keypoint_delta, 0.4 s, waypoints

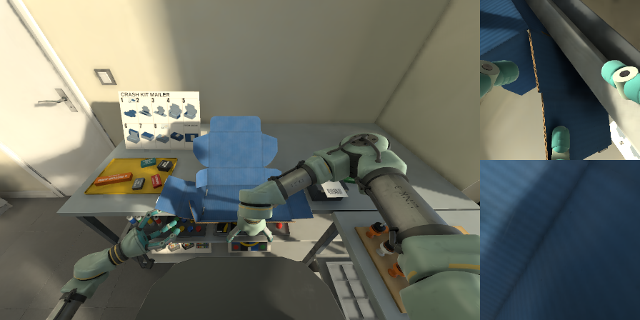R 33 566 269, -2 98 22, 1 22 -98, 142, tips 0 -82 146, 71 41 147, -72 41 147. L -247 552 280, 79 -4 61, -21 92 33, 79, tips 0 48 147, 41 -24 147, -41 -23 146. Base. Head 0 42. Camera 1411, 0 67 74, 100 0 0

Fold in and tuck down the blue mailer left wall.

R501509504501516476503491489t500522506i500500500m500500500 L493440518495556478540547453t500506500i504497500m490492500 B500500500
